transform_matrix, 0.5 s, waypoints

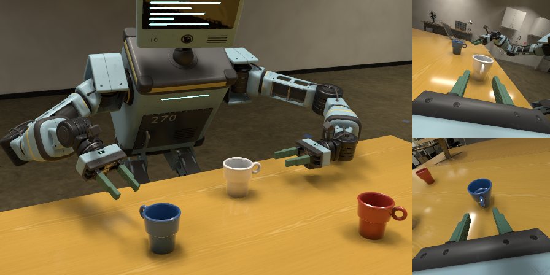R 664 -337 102, 79 38 -48, 44 -90 0, 50. L 608 140 87, -2 -100 -5, -100 2 0, 50. Camera 1703 -601 621, -86 39 -34, 41 91 2
right matrix: 0.431 0.436 0.790 0.664 0.208 -0.900 0.383 -0.337 0.878 -0.001 -0.479 0.102; gripper: 0.050
left matrix: -0.006 -1.000 -0.024 0.608 -0.052 0.024 -0.998 0.140 0.999 -0.004 -0.052 0.087; gripper: 0.050

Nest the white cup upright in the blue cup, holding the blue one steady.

right matrix: 0.432 0.428 0.794 0.676 0.205 -0.904 0.376 -0.332 0.878 0.000 -0.478 0.095
left matrix: -0.006 -1.000 -0.025 0.604 -0.053 0.025 -0.998 0.126 0.999 -0.005 -0.053 0.079
